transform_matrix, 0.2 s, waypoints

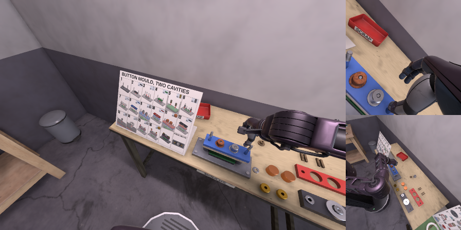R 464 -93 180, 0 0 -100, 99 13 0, 44, tips 13 12 105, 20 68 105, 5 68 105, -8 34 55, -18 33 50. Base. Camera 124 31 561, 63 30 -72, 43 -90 0
matrix: -0.130 0.992 0.004 0.464 0.992 0.130 -0.003 -0.093 -0.003 0.004 -1.000 0.180; gripper: 0.044; thumb: 0.013 0.012 0.105; index: 0.020 0.068 0.105; middle: 0.005 0.068 0.105; ring: -0.008 0.034 0.055; little: -0.018 0.033 0.050
base: 0.000 0.000 0.000

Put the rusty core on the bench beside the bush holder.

matrix: -0.134 0.991 0.003 0.461 0.991 0.134 -0.002 -0.043 -0.002 0.003 -1.000 0.168; gripper: 0.046; thumb: 0.013 0.010 0.105; index: 0.020 0.069 0.105; ring: -0.009 0.034 0.056
